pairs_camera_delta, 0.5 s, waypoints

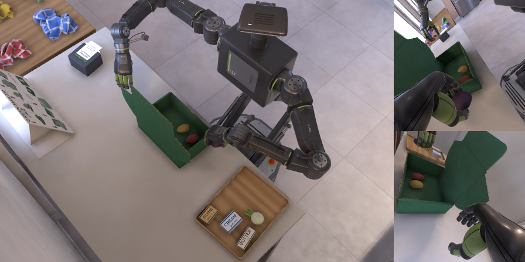R -298 -225 1920, -1 57 82, 10 82 -57, 51, tips 15 14 124, 21 80 125, 4 80 125, -13 81 122, -28 82 110. L 87 44 1807, -1 50 86, 77 55 -31, 35, tips 16 -20 124, 21 -70 125, 4 -71 126, -13 -65 121, -28 -66 109. Base. Camera 2506, 1 -50 -87

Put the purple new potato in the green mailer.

R: position x=+0 y=+0 z=+0 grip=+1 thumb thumb_x=+0 thumb_y=+0 thumb_z=+0 index index_x=+0 index_y=+0 index_z=+0 middle middle_x=+0 middle_y=-1 middle_z=+0 ring ring_x=+0 ring_y=+0 ring_z=+0 little little_x=+0 little_y=+0 little_z=+0 | L: position x=-81 y=-68 z=+39 rotation rx=+0.0 ry=+1.6 rz=+3.1 grip=-15 thumb thumb_x=-1 thumb_y=-17 thumb_z=-4 index index_x=+0 index_y=+10 index_z=-2 middle middle_x=+0 middle_y=+5 middle_z=-2 ring ring_x=+0 ring_y=+2 ring_z=-1 little little_x=+0 little_y=+0 little_z=+0 | base forward=+0 left=+0 turn_left=+0.0
